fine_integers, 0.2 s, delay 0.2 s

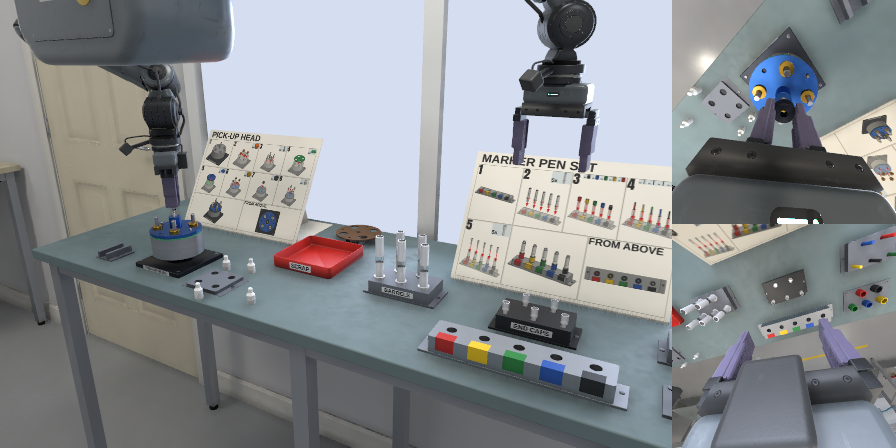R 434 -484 316, 0 0 -100, 0 -100 0, 94. L 249 325 160, 0 0 -100, 68 73 0, 27. Base. Camera -445 -729 496, 74 59 -32, 62 -79 -2
43417,-48352,31575,31416,-6,-1,9400,24948,32488,16021,11487,29236,-37,2693,0,0,0

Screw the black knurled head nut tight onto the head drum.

43420,-48345,31572,31416,-5,-2,9400,24878,32437,14706,11563,29210,-32,0,15,3,0
